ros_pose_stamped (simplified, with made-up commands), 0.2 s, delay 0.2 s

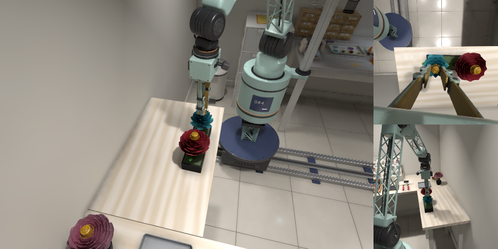R 576 -308 198, 0 0 -100, 99 -14 0, 35. Base. Camera 1278 -208 788, -69 -17 -70, -23 97 0
pose: {position: {x: 0.5760, y: -0.3082, z: 0.1984}, orientation: {x: -0.757, y: -0.654, z: 0.000, w: 0.001}}
gripper: {position: 0.0349}
base: {forward: 0.0000, left: 0.0000, turn_left: 0.000}

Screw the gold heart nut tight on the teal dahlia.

pose: {position: {x: 0.5764, y: -0.3081, z: 0.1983}, orientation: {x: -0.505, y: -0.863, z: 0.001, w: 0.001}}
